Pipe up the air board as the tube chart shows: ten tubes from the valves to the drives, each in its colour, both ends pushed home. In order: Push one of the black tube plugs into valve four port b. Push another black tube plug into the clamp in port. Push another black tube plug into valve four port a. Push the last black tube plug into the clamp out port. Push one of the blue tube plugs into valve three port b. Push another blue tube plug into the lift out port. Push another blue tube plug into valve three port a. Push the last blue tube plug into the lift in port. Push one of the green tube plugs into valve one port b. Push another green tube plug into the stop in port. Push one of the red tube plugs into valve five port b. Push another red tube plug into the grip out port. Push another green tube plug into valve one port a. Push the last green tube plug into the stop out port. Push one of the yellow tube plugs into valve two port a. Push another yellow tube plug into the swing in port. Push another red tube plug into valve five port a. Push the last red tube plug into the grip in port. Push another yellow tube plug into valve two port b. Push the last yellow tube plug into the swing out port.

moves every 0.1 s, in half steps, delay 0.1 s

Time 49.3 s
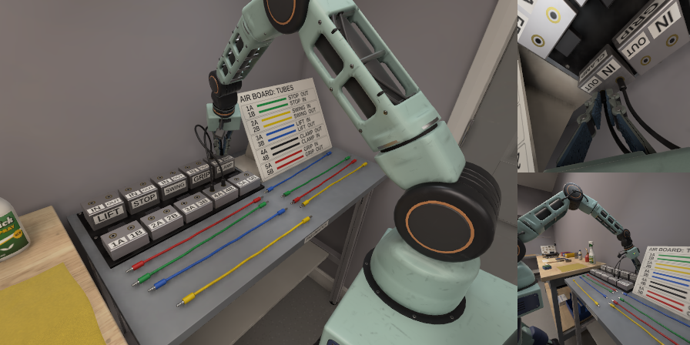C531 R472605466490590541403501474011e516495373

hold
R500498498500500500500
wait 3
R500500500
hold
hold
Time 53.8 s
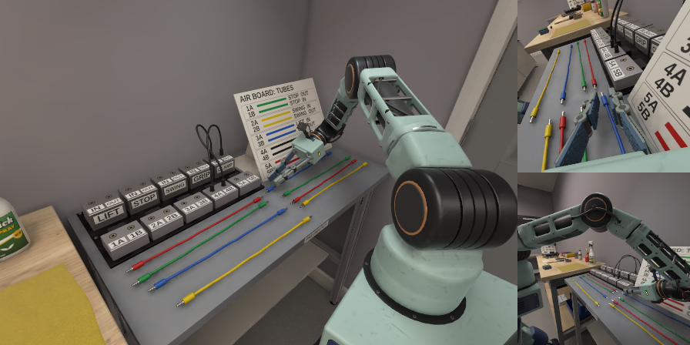C531 R519618442431545443436500577020e563531414

R496516493
R495512495
R497510497
hold
hold
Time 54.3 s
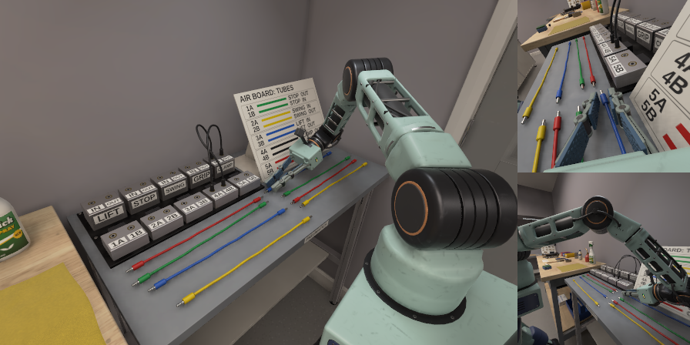C531 R517622440431545443436500577020e562533414

R500500500500502500480
hold
hold
hold
hold
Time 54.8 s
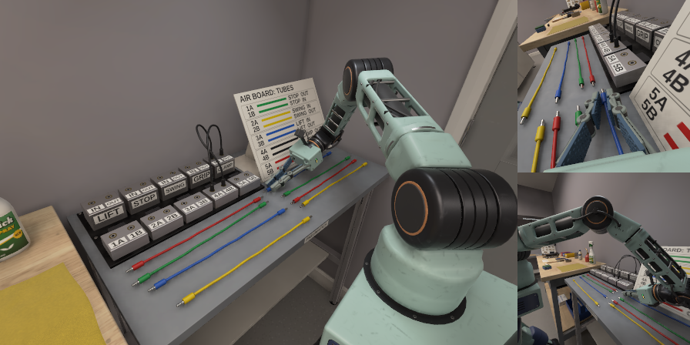C531 R517622440431545444437500578011e562533414

hold
hold
hold
R502476492509496490500
R502450482517494479500
R498438465526490469500
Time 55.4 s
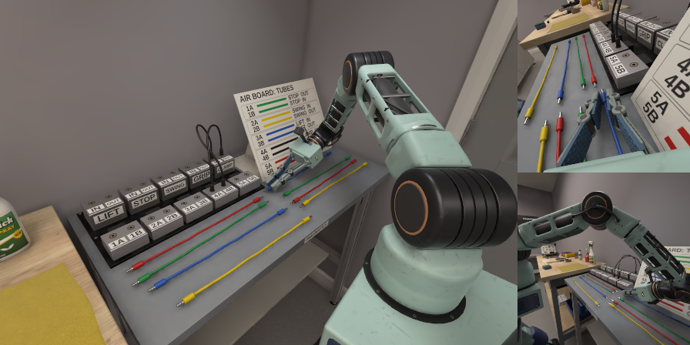C531 R518619439434550445436500577011e561529413

R496444448531488462500
R483450430537490455500
R468456415542494452500
R447468408540500452500
R430480410537508455500
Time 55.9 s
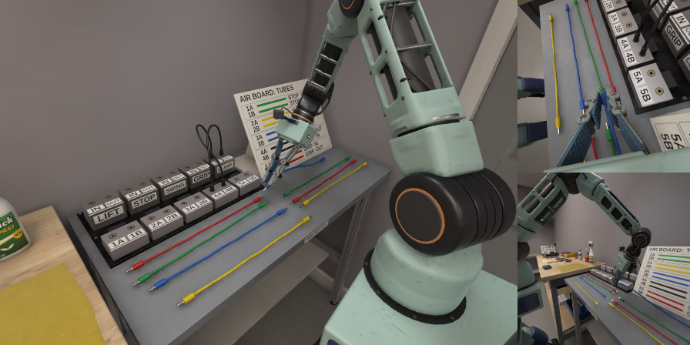C531 R512605422462586465432500573011e545490386

R421488414534512459500
R417492415531514462500
R418494421529512464500e460480405
R417496425527510463500
R415496431529506462500
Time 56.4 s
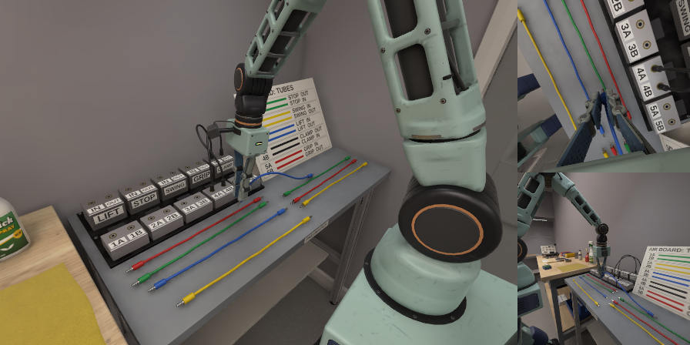C531 R490602399495600496441500580011e533474351

R410496434530500460500
R409496469532488460500
R414498517531476464500
R430500554522470474500
R452500573516470485500
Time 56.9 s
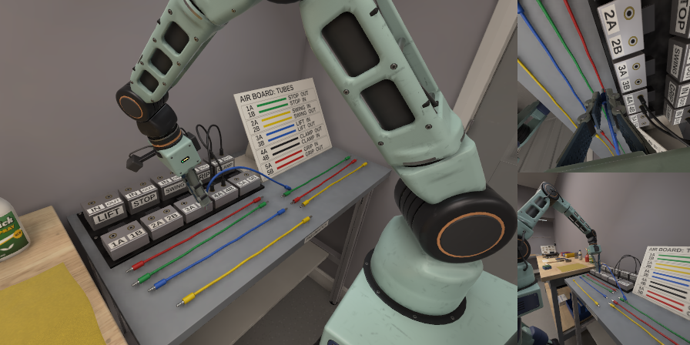C531 R466601393528592526433500574011e508485334

R473502574510476494500
R481504557504484499500
R485506540502490500500
R488508526
R493508515500498500500
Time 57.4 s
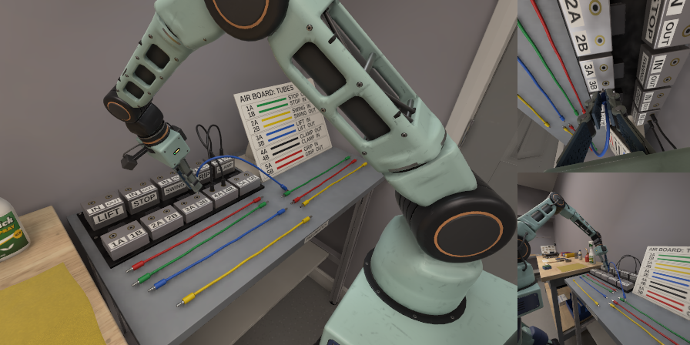C531 R459601408528589536421499562011e500493338

R497504505
hold
hold
hold
R500508500
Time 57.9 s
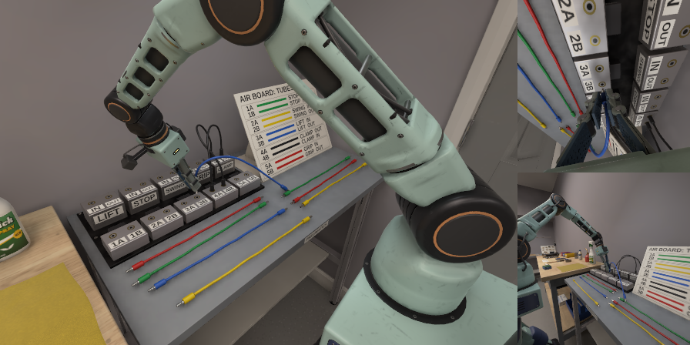C531 R458602409528589536421499561011e499495339

R500516500
R498516500
R498512500
R500510500
R502512500
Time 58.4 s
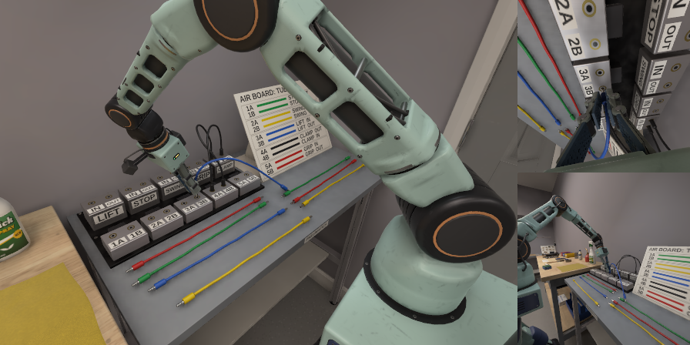C531 R458605409528589536421500561011e498496339

R502512500
R502512499
R502510499500500498500
hold
hold
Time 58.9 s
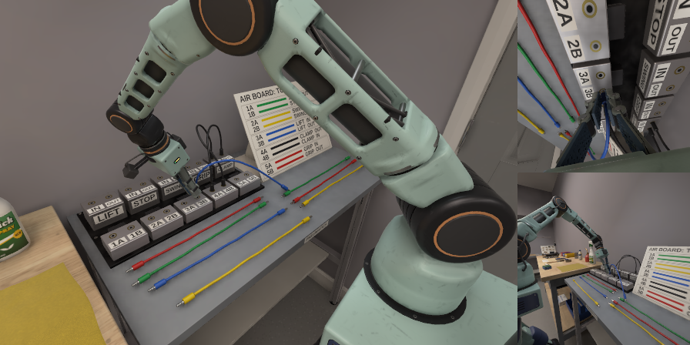C531 R458607409528589537421499561011e497497339

R502502500
hold
R502506500
R502514499
R502520499
R504524499
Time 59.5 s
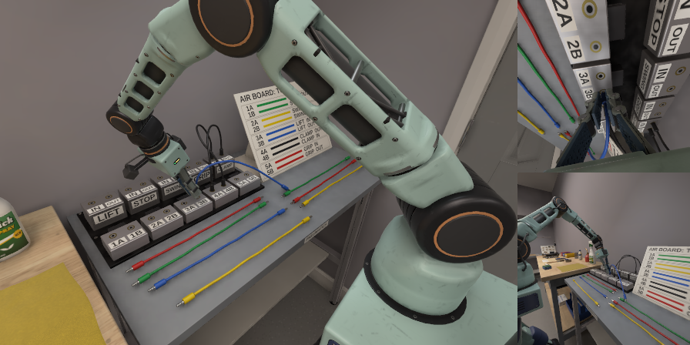C531 R458608409528589537421499561011e496498339

R504526499
R504522499
hold
hold
R504516499
